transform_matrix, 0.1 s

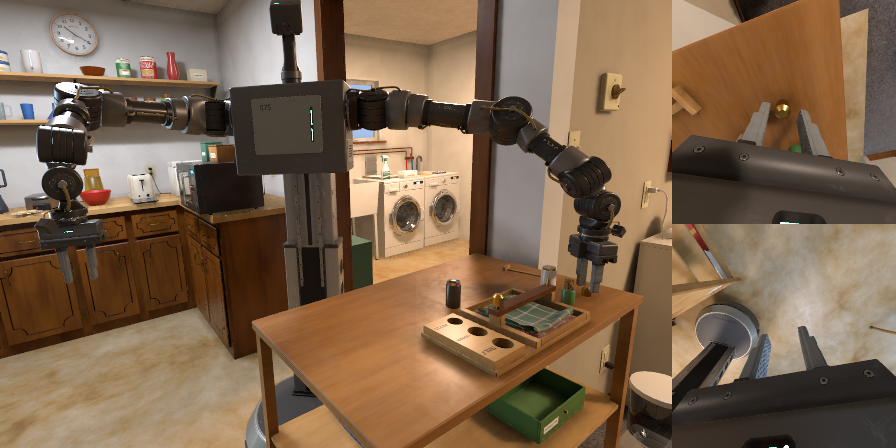R 568 -373 1006, 0 0 -100, 50 -86 0, 38. L 259 810 891, 0 0 -100, 97 22 0, 38. Base. Camera 1255 338 1273, -96 -17 -21, -17 99 -4
right matrix: 0.864 0.503 -0.001 0.568 0.503 -0.864 0.002 -0.373 0.000 -0.002 -1.000 1.006; gripper: 0.038
left matrix: -0.224 0.974 -0.002 0.259 0.974 0.224 0.001 0.810 0.001 -0.002 -1.000 0.891; gripper: 0.038
base: 0.000 0.000 0.000

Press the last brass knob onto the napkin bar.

right matrix: 0.865 0.503 -0.002 0.569 0.503 -0.865 0.002 -0.372 -0.001 -0.003 -1.000 1.005
left matrix: -0.224 0.975 -0.001 0.259 0.975 0.224 0.002 0.809 0.002 -0.001 -1.000 0.875
